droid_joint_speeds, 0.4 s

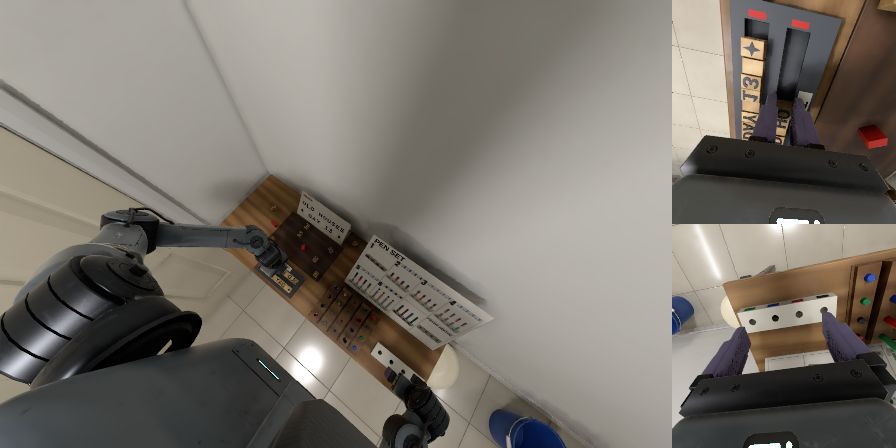R joints -46 -6 2 125 13 -78 -18, 159 -259 138, 0 0 -100, 0 100 0, 94. L joints -1 54 -54 97 -42 -41 7, 195 321 31, -6 0 -100, 100 -1 -6, 21. Torso joints 663. Base. Head 37 69. Camera 204 34 970, 29 22 -93, 60 -80 0

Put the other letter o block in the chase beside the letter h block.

[0.00, 0.00, 0.00, 0.00, 0.00, 0.00, 0.00, 0.00, -0.06, 0.03, -0.05, 0.03, 0.25, -0.01, -0.12, 0.62, 0.000, 0.000, 0.000, 0.000, 0.00, 0.00]
